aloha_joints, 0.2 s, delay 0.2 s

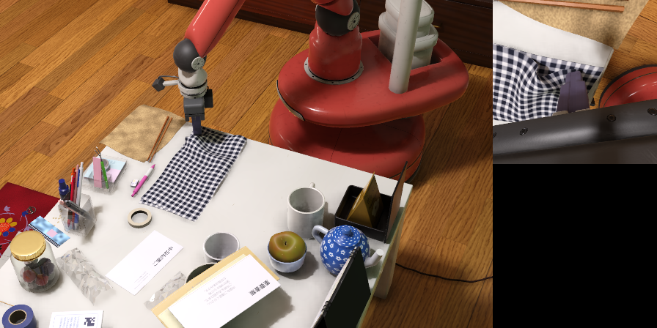R joints -25 29 -9 109 6 43 30, 512 145 22, 0 0 -100, -30 -95 0, 0. Torso joints 94. Camera 847 1452 1188, -24 -68 -69, -93 36 -2
[-0.429, 0.499, -0.151, 1.903, 0.108, 0.746, 0.522, 0.00, 0.094]

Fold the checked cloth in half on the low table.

[-0.496, 0.486, -0.209, 1.811, 0.133, 0.856, 0.760, 0.32, 0.094]
